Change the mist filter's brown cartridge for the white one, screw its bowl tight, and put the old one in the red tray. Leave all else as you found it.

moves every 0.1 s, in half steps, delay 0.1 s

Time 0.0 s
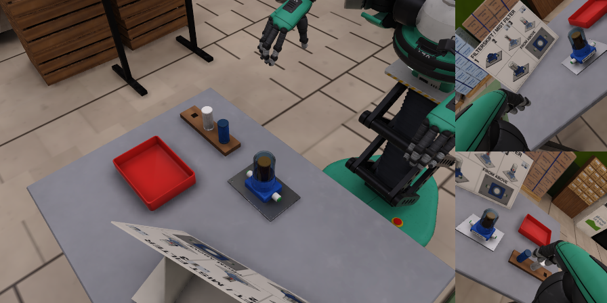C548 R536634463500600500418500443096t515488623i521606624m504606625r487607622l472604602e548631549 L604647389500600500582500557096t515512623i521394624m504394625r487393622l472396602e678659379

hold
B502500500
B506499500
R498500499 L498500499 B513498500
B519497500
B525496500
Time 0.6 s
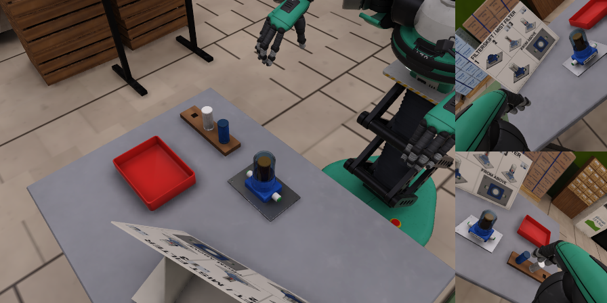C548 R533633461499600500418499443096t515488623i521606624m504606625r487607622l472604602e545631548 L601647388500600500582500557096t515512623i521394624m504394625r487393622l472396602e676659378

B529495500
B533495500
B536494500
B539494500
B539494500
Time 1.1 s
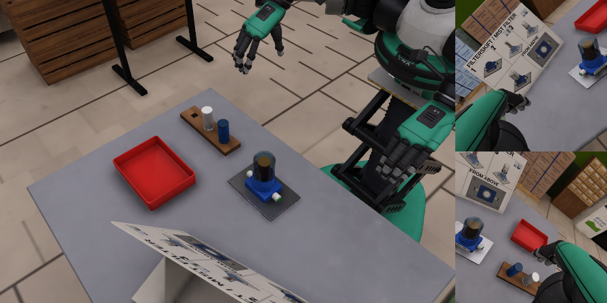C548 R517634453500600500418500443096t515488623i521606624m504606625r487607622l472604602e531631540 L585647380500600500582500557096t515512623i521394624m504394625r487393622l472396602e661659371

B538494500
B536494500
B534494500
B530495500
B525496500
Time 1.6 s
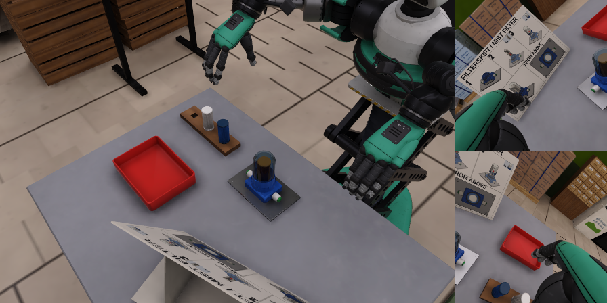C548 R499634445500600500418500443096t515488623i521606624m504606625r487607622l472604602e513631532 L567647371500600500582500557096t515512623i521394624m504394625r487393622l472396602e643659362

B519497500
B513498500
B507499500
hold
hold
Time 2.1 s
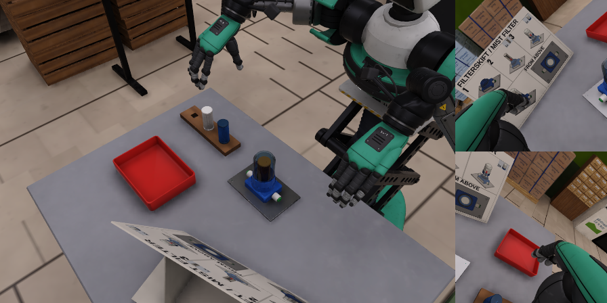C548 R492634441500600500418500443096t515488623i521606624m504606625r487607622l472604602e505631528 L560647368500600500582500557096t515512623i521394624m504394625r487393622l472396602e635659358

hold
hold
hold
hold
Lr500504501
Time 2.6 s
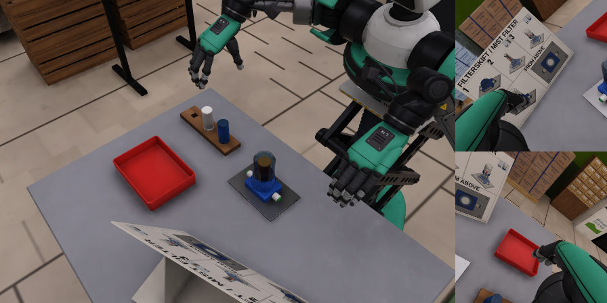C548 R492634441500600500418500443096t515488623i521606624m504606625r487607622l472604602e505631528 L561647368500600500582500557096t515512623i521394624m504394625r487393622l472396602e635659358

Li501500500m501500500r500524499l501512505
Li502500500m502500500r501558481l505543504
Lr502560455l507563481
Li502500500r502539451l505551456
Lr502512467l503523457
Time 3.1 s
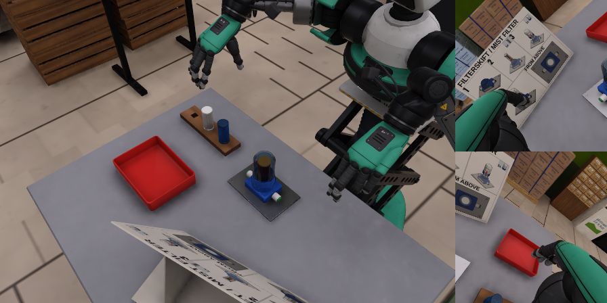C548 R492634442500600500418500443096t515488623i521606624m504606625r487607622l472604602e505631528 L561647368500600500582500557096t515512623i523394624m506394625r489456592l477451597e635659358

hold
Ll500499492
R502500501498500499500 L497500503500502500500r500499495l500499496
R503504505495500496500 L492500509500510500500e500496497
R505510510491500495500 L484502515500518500500e504490495
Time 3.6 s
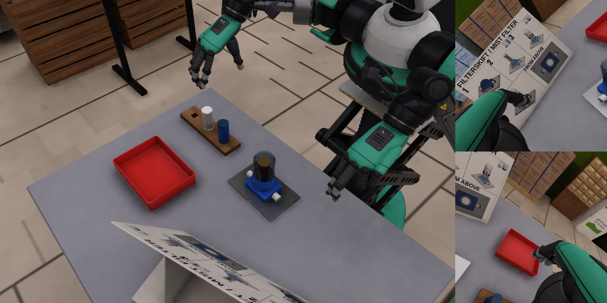C548 R493634442500600499418500443096t515488623i521606624m504606625r487607622l472604602e505631528 L560647368500600500583500556096t515512623i524395624m506394625r490460568l478461560e635659358

R508516515487500491500 L480502517500528500500e510486495
R511518518481500488500 L479502518500534500500e514484493
R511520518479500487500 L476504519500538500500e511482494
R510520516481500486500 L472502520502538501500e505484494
R508518515481500486500 L470502522502538501500e497486495
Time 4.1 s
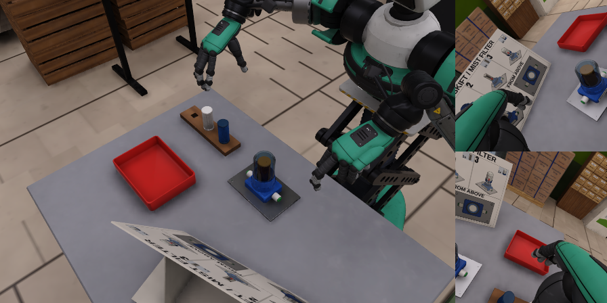C548 R495639445510598485418499443096t515488623i521606624m504606625r487607622l472604602e507635538 L554648373501600499595499531096t515512623i524395624m506394625r490460566l478461560e636655356

R510520516481500486500 L472502523502538501500
R511522515481500486500 L473502522500536500500
R511520515479500487500 L473502524499536502500
R510522516479500487500 L473504524502538501500
R510524519481500486500 L473502524502538501500
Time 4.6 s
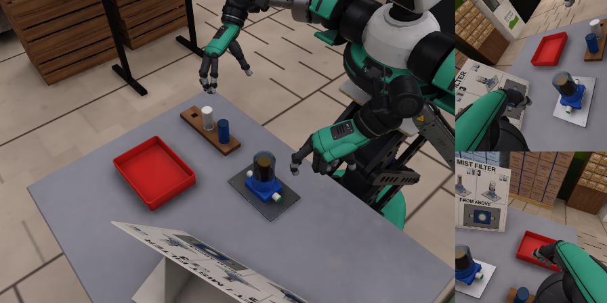C548 R498644448522592467418499443096t515488623i521606624m504606625r487607622l472604602e514639553 L546649379500600499600500497096t515512623i524395624m506394625r490460566l478461560e632654356

R510524516481500486500 L473502524500538500500
R508524515481500486500 L473502524500538500500
R508522518479500487500 L472502520500536500500
R507520517481500488500 L470502519502536501500
R508516512485500490500 L473502522502538501500
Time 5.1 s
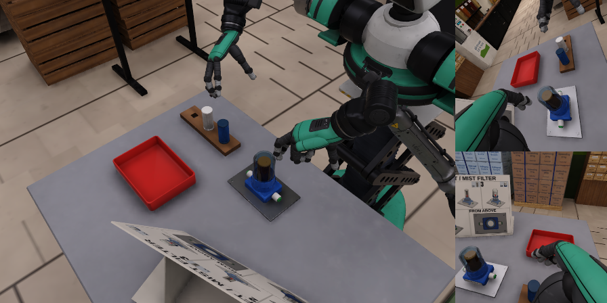C548 R501650452533581452418499443096t515488623i521606624m504606625r487607622l472604602e525634568 L538649384500600500593499462096t515512623i524395624m506394625r490460566l478461560e622655359

R505512507491500492500 L475500523499538502500
R503506503495500496500 L475500523499536502500
L473502524500536500500
L473504522500538500500
L476506519500538500500
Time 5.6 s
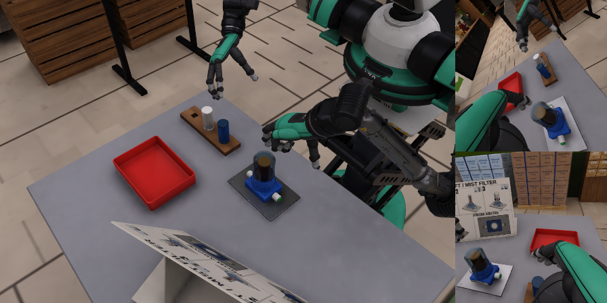C548 R502652453537576447418500443096t515488623i521606624m504606625r487607622l472604602e531630573 L531650390500600500574500433096t515512623i524395624m506394625r490460566l478461560e612655362

L476508519500536500500
L476510519500536500500
L477512520500538500500
L479512521502538501500
L482512521500536500500e474480514
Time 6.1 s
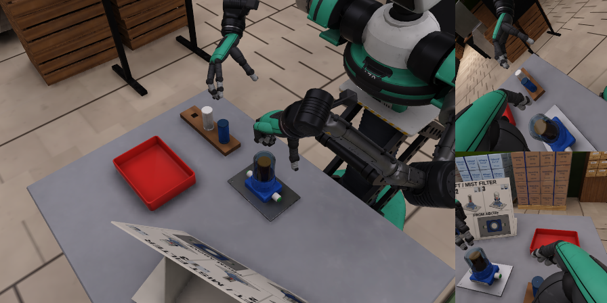C548 R502652453537577447418500443096t515488623i521606624m504606625r487607622l472604602e530630573 L524653395500600500546500411096t515512623i524395624m506394625r490460566l478461560e601652367

L481514518500536500500e476470509
L483512517500538500500e477466511
L482514514500536500500
L484510512500528500500e477480517
L487510512500518500500
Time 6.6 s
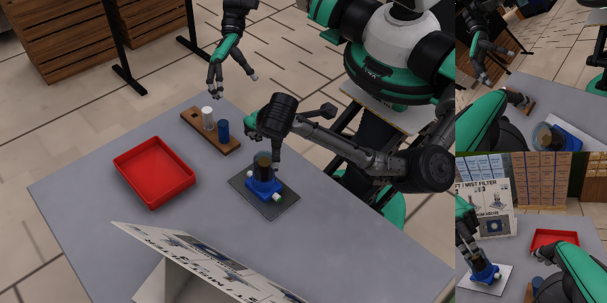C548 R502652453537577447418500443096t515488623i521606624m504606625r487607622l472604602e531630573 L519656400500600500515500401096t515512623i524395624m506394625r490460566l478461560e593646371

L493504508
hold
L501500498
hold
L500502500t500496501i500507501m500504500
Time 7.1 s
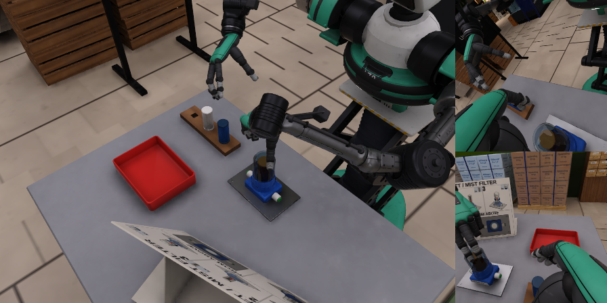C548 R502652453537577447418500443096t515488623i521606624m504606625r487607622l472604602e530630573 L518657401500600500509500400096t515512623i524395624m506394625r490460566l478461560e591644373

L499510502t500491501i500508501m500509500
L500520503t500489501i500507501m500512500
L502534501t500494500i500505500m500505500
L502542501t500496500i500504500m500505500
L500546500t500494501r500500499l500500499
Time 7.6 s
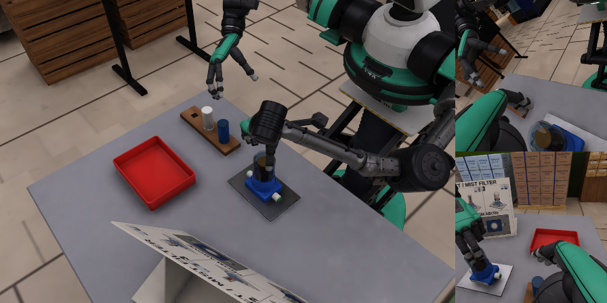C548 R502652453537577447418500443096t515488623i521606624m504606625r487607622l472604602e530630573 L518663401500600500509500400082t515502624i524405626m506404625r490460566l478461560e592647373

L500542500t500498500i500500499m500501500l501500500
L498534499i500501500m500501500
L498522499
L500512500
hold
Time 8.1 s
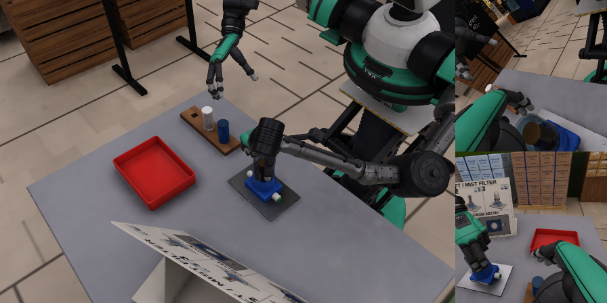C548 R502652453537577447418500443096t515488623i521606624m504606625r487607622l472604602e530630573 L517672401500600500509500400078t515499624i524407625m506407625r490460566l479461560e593652373

hold
L500498500t500498500i500501500m500501500
Lt500494500i500505500m500505500
hold
Lt500494500i500505500m500505500
Lt500495500i500505500m500505500
Lt500495500i500505500m500505500
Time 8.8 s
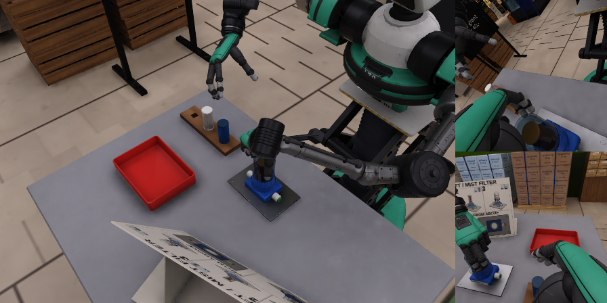C548 R502652453537577447418500443096t515488623i521606624m504606625r487607622l472604602e530630573 L517672401500600500509500400067t515494624i524412625m506412625r490460566l479461560e594652373

Lt500495500i500505500m500505500
Lt500495500i500505500m501505500
Lt499500500i500505500m501505500
Lt500501500i500505500m500505500
Li500505500m500505500
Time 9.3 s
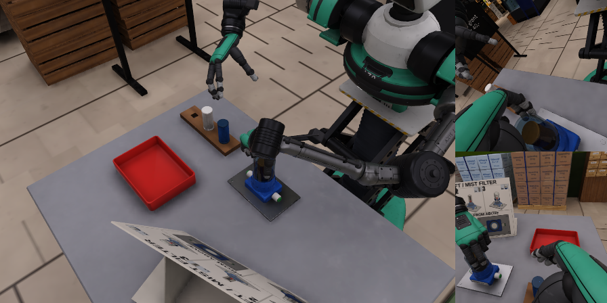C548 R502652453537577447418500443096t515488623i521606624m504606625r487607622l472604602e530630573 L517672401500600500509500400055t515489624i524420625m507419625r490460566l479461560e594652373

Li500505500m500505500
Lt500497500i500501500m500501500
Lt501478498i499509499m500508498r500500499l500500498
Lt503462491i498517496m499516494r500500497
Lt504454486i498522494m499521492l500500497
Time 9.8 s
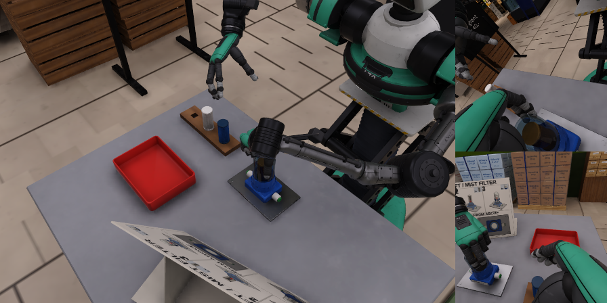C548 R502652453537577447418500443096t515488623i521606624m504606625r487607622l472604602e530630573 L517672401500600500509500400051t515489624i524424626m506423625r490460566l479461559e594652373

Li498523494r500500497
Lt505454485i498525493m500523492r500500497l501500498
Ll501499498
Lr500500497l501499498
L502498501m499523492l500500498
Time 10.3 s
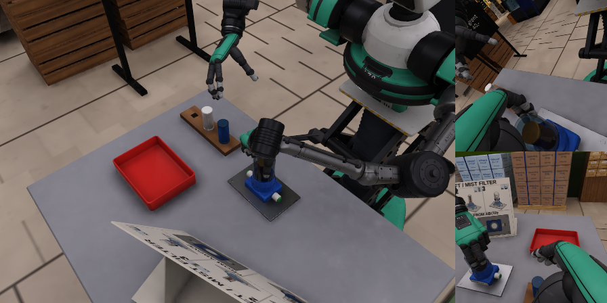C548 R502652453537577447418500443096t515488623i521606624m504606625r487607622l472604602e530630573 L517672401500600500509500400048t515487624i525424625m507424625r490460561l479460555e593652373

Lr500499497l500500498
hold
Lr500499498l500499498
hold
Lr499499498
L502498501502494501500
L500498500502488501500
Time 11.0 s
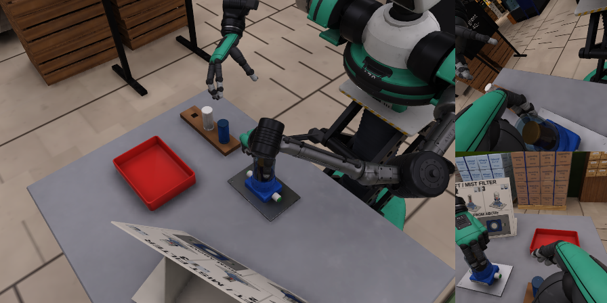C548 R502652453537577447418500443096t515488623i521606624m504606625r487607622l472604602e530630573 L517672401500600500510500400048t515487625i525425625m507424625r490458557l479459552e593652373

L500498500500480500500r500498499l500499499
L500498500500476500500
L500498500502472501500t509454485
R499500502 L498498499502472501500
L498498499500472500500t513454484
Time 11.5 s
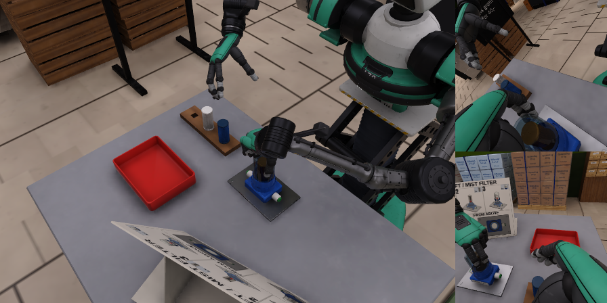C548 R502652453537577447418500443096t515488623i521606624m504606625r487607622l472604602e530630573 L518672401500600500529500404047t509487624i526425625m508423625r490457556l478458551e597654371

L498496499500470500500e520502486
L497498497500470500500t514454484i495524493
L498498499500470500500
L501498498500472500500
L501498498502472501500
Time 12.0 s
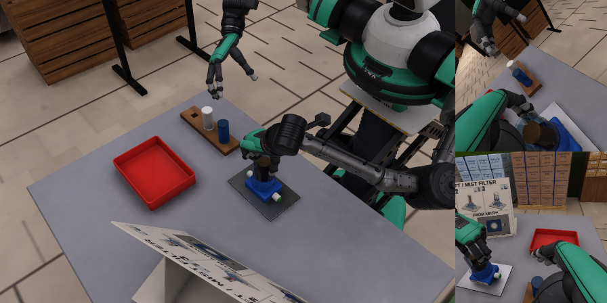C548 R502652453537577447418500443096t515488623i521606624m504606625r487607622l472604602e531630573 L517672401500600499552500415048t517487625i524424625m506424625r490457556l478458551e602656368

L503498500502472501500
R503498500 L503498500500474500500t503454484
L503500500500480500500
L503500500500486500500
Lt501455485
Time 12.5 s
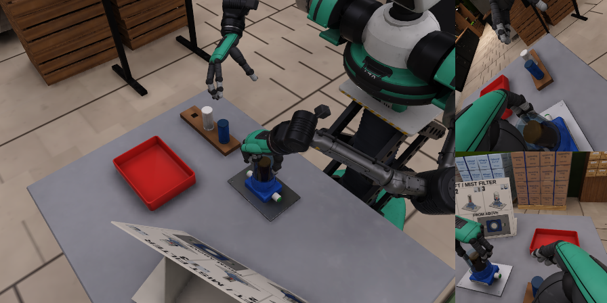C548 R502652453537577447418500443096t515488623i521606624m504606625r487607622l472604602e531630573 L517672401500600500570500428048t520487624i523423625m506425625r490457556l478458551e606657366

hold
hold
L503498503500492500500
L503498503500484500500t500455485
L502498501500474500500
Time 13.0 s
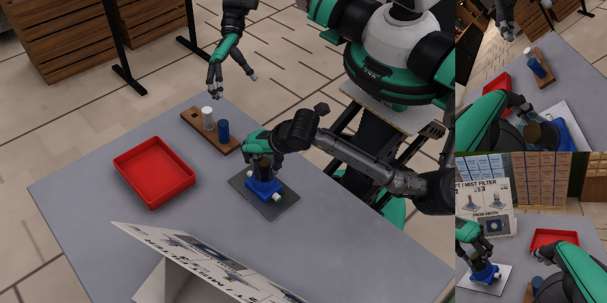C548 R502652453537577447418500443096t515488623i521606624m504606625r487607622l472604602e531630573 L517672401500600500574500432048t518487624i523424625m506425625r490457556l478458551e607658366

L502498501500466500500
L500498500500464500500
L500498500500464500500
L500498500500462500500
L500498497500462500500e509494492
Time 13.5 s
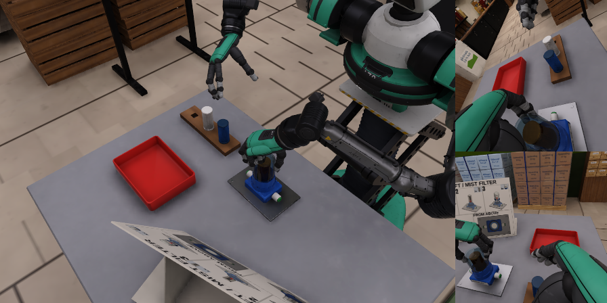C548 R502652453537577447418500443096t515488623i521606624m504606625r487607622l472604602e531630573 L517672401500600500591500458048t517487624i524424625m506424625r490457556l478458551e610658364

L501498498500462500500t502454485
L500498500500462500500
L500498500500462500500
L503496500500462500500
L501496498499462502500
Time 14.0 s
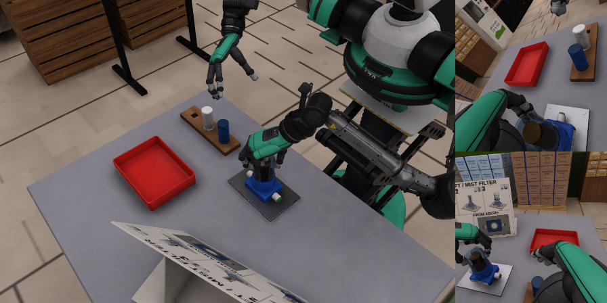C548 R502652453537577447418500443096t515488623i521606624m504606625r487607622l472604602e531630573 L517672401500600500600500492048t516487624i524424625m506424625r490457556l478458551e611658364

L501496498499462502500
L501496498500462500500
L501496498500464500500t501455485
L500496500500464500500
L502498501500462500500
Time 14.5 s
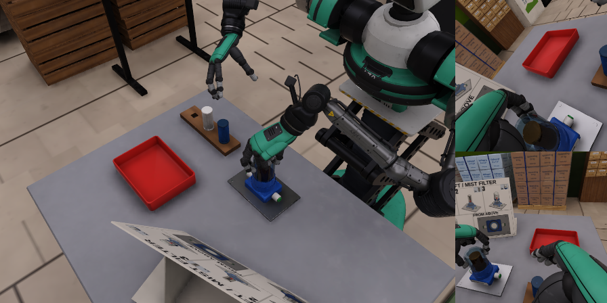C548 R502652453537577447418500443096t515488623i521606624m504606625r487607622l472604602e531630573 L518672401500600500596500526048t516487624i524424625m506424625r490457556l478458551e608658365

L502498501500462500500
L501496498498462499500
L501496498498462499500
L503498500500462500500
L503496500500464500500e477492514
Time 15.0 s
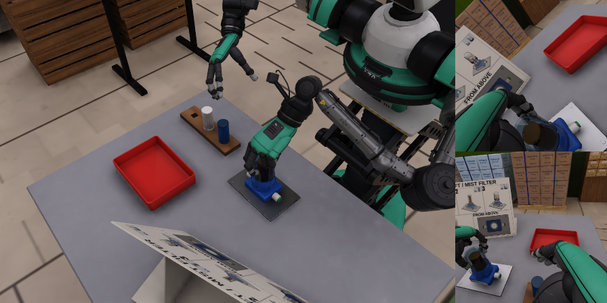C548 R502652453537577447418500443096t515488623i521606624m504606625r487607622l472604602e531630573 L518672401500600500581500558048t513487624i524424625m506424625r490457556l478458551e602658369

L503496500498464499500
L503498500498462499500t505455485e475482513
L504498501500462500500e476474509
L504498501500462500500e479464503
L503498503500464500500e479444497
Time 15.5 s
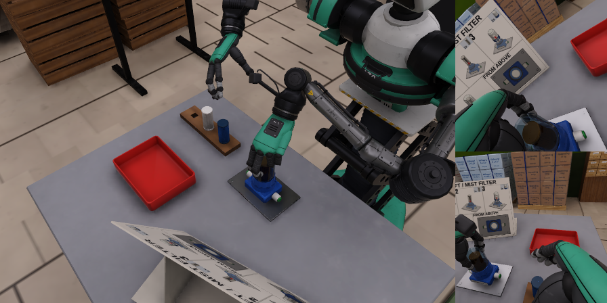C548 R502652453537577447418500443096t515488623i521606624m504606625r487607622l472604602e531630573 L518672401500600500557500582048t514487624i524424625m506424625r490457556l478458551e596654372

L503498503501464498500e481426497
L504498501501462498500e483422501
L504498501500462500500e482428508
L503498503500464500500e481436513
L503498503501464498500e480442517
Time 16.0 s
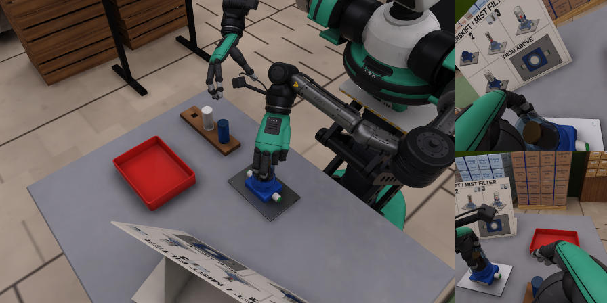C548 R502652453537577447418500443096t515488623i521606624m504606625r487607622l472604602e531629573 L518672401499600500525500597048t514487624i524424625m506424625r490457556l478458551e591637372

L503498503501462498500e482446521
L503498503501462498500e482452524
L503498503500462500500e483458525
L504498501500464500500e483464525
L503498503501464498500e485468527
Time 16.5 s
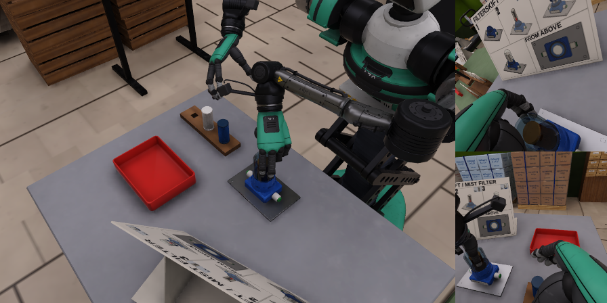C548 R502652453537577447418500443096t515488623i521606624m504606625r487607622l472604602e531630573 L518672401500600500490500600047t514487624i524424625m506424625r490457556l478458551e586623377

L503498503501462498500e485470529
L503496503500464500500e486474528
L503496503500470500500e489482522
L503496503500478500500t505454485m499522492e491488516
hold
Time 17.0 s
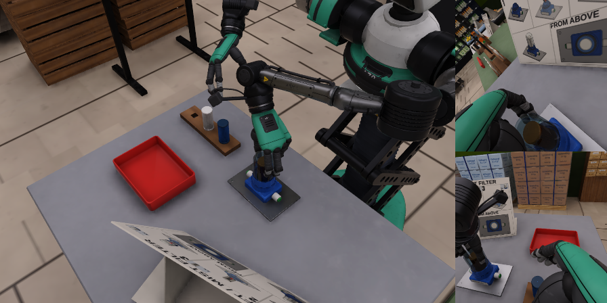C548 R502652453537577447418500443096t515488623i521606624m504606625r487607622l472604602e531630573 L518671401500600500460500592047t515487624i524424625m506424625r490457556l478458551e582616384

hold
hold
hold
Le500492503
L502494501
L502492501e503482505
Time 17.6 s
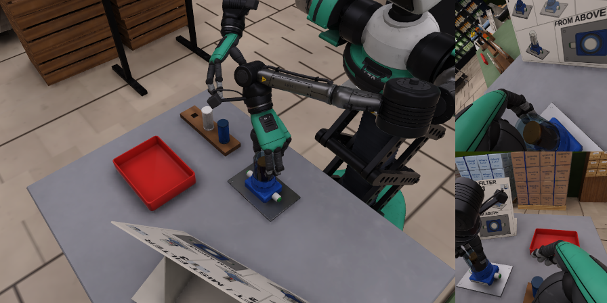C548 R502652453537577447418500443096t515488623i521606624m504606625r487607622l472604602e531630573 L518671401500600500458500591047t515487624i524424625m506424625r490457556l478458551e582615385

L503490503
L503490503500500500500
hold
hold
hold
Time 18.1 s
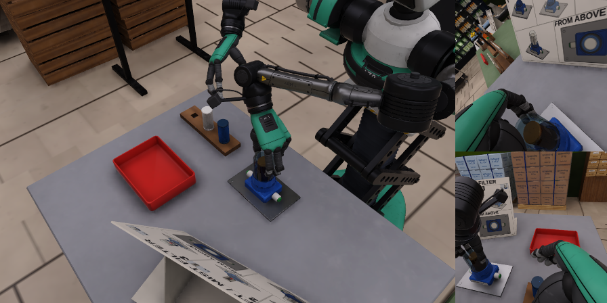C548 R502652453537577447418500443096t515488623i521606624m504606625r487607622l472604602e531629573 L518671401500600500458500591047t516487624i524424625m505424625r490457556l478458551e582613386

Lt501476496i499513498m500512497
Lt499500500i500501500m500501500
Lt500501500i500499500m500499500
Lt500501500i500498500m500499500
L502494501t500501500i500498500m500498500
Lt500502500i500498500m500498500
Lt500506499i499492499m500492499r500502504l500502503
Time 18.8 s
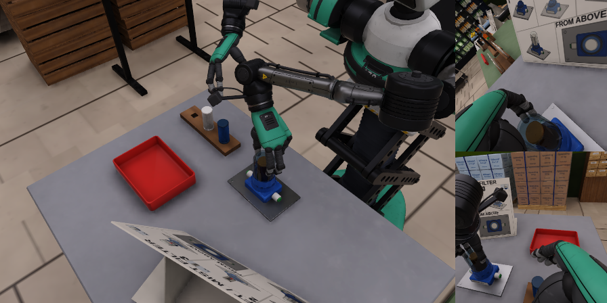C548 R502652453537577447418500443096t515488623i521606624m504606625r487607622l472604602e531629573 L519670401500600500458500591053t516490625i524421626m506422626r490457556l478458551e582613386

Lt500509500i500488500m500487500l500501503
Lm501489500r500502507l501502506
Lt500503500i500495500m501494500r500500504l500500504
Lr500500504l500500503
Lr500500502l500500502
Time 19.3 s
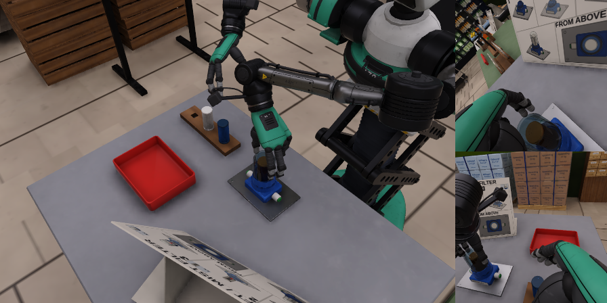C548 R502652453537577447418500443096t515488623i521606624m504606625r487607622l472604602e531629573 L519670401500600500458500591074t515498624i524409626m506409626r490459562l478460556e582613386

L500502500500508500500r500500502e503490500
L499504502500522500500r500501503l501501502e510474498
L499504502500546500500r500500502e522468487
L500500500500574500500r500501501
L501500498500590500500
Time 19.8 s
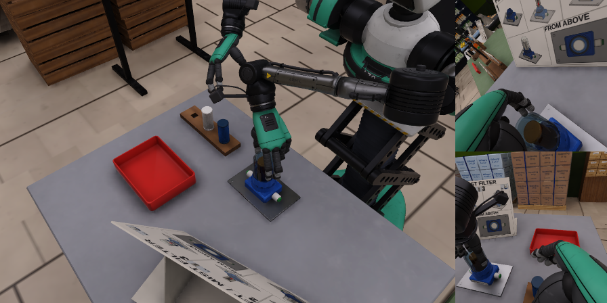C548 R502652453537577447418500443096t515488623i521606624m504606625r487607622l472604602e531630573 L518671401500600500474500597073t515497624i524409625m507409625r490459566l479461559e584609385

L501498498500596500500e557484444
L502500501500596500500
L502500501502596501500
L502502501503596500500
L500500500500596500500
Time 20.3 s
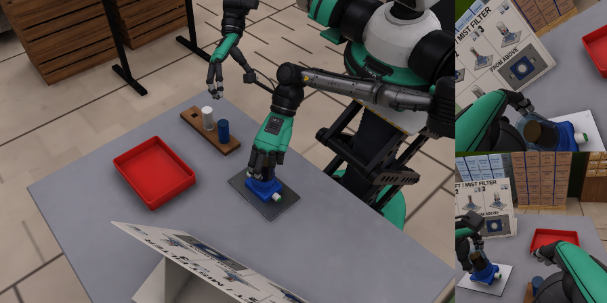C548 R502652453537577447418500443096t515488623i521606624m504606625r487607622l472604602e531629573 L519671401500600500557500582073t515497624i524409625m507409625r490460566l479461559e600606371

L500500500500596500500e566526452
L500500500502596501500
L498498499502594501500
L500500497503592500500e534532477
L500500497503588500500
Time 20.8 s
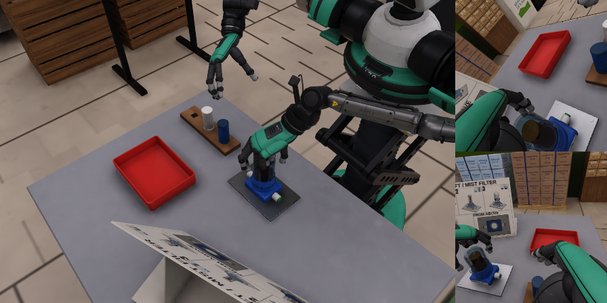C548 R502652453537577447418500443096t515488623i521606624m504606625r487607622l472604602e531629573 L518671401501600499600499508073t515497624i524409625m507409625r490460566l479461559e615613360

L500500497503586500500
L498500499503588500500
L498500499503592500500
L498500499503596500500e450540517
L499500502502598501500
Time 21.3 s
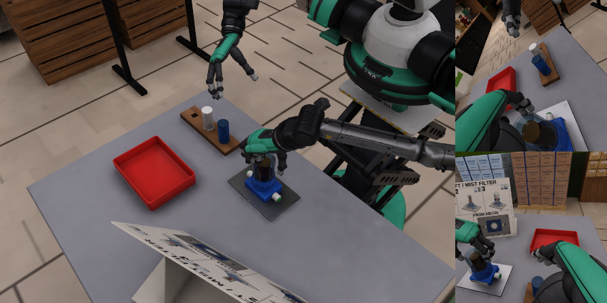C548 R502652453537577447418500443096t515488623i521606624m504606625r487607622l472604602e531630573 L518671401500600499574499432073t515497624i524409625m507409625r490460566l479461559e614624358

L499500504500592500500
L499500504501570498500
L500500503501546498500e458500527
L502500501500524500500
hold
